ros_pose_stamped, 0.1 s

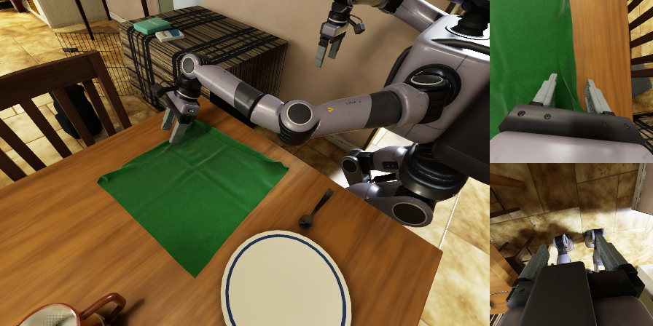R 403 18 889, 0 0 -100, 0 -100 0, 94. L 540 632 803, 15 46 -88, 97 -24 4, 54. Camera 40 888 1278, 42 -51 -75, -73 -68 6
right_pose: {position: {x: 0.4028, y: 0.0178, z: 0.8888}, orientation: {x: -1.000, y: 0.000, z: 0.000, w: 0.000}}
right_gripper: {position: 0.0940}
left_pose: {position: {x: 0.5399, y: 0.6321, z: 0.8034}, orientation: {x: -0.759, y: -0.603, z: -0.205, w: 0.138}}
left_gripper: {position: 0.0538}

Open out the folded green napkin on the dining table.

left_pose: {position: {x: 0.5367, y: 0.6405, z: 0.8046}, orientation: {x: -0.801, y: -0.540, z: -0.229, w: 0.123}}
left_gripper: {position: 0.0244}
